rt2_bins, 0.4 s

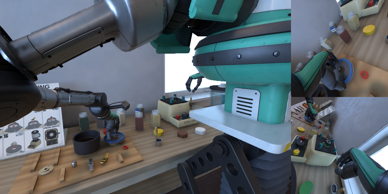R 539 -271 150, 12 24 -96, 42 87 26, 10, tips 15 35 124, 21 59 125, 4 60 125, -12 60 122, -27 62 109. L 372 289 28, 0 0 -100, -87 50 0, 26, tips 16 -18 108, 16 -75 108, 6 -44 74, -10 -40 66, -21 -39 60. Base. Camera -214 372 343, 90 -36 -24, -38 -92 -3

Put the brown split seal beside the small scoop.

0 128 128 128 128 128 128 229 128 128 128 128 128 128 128 128 128 128 128 128 128 128 128 128 128 126 128 128 128 202 129 124 127 129 133 127 128 128 128 128 128 128 128 128 128 128 128 128
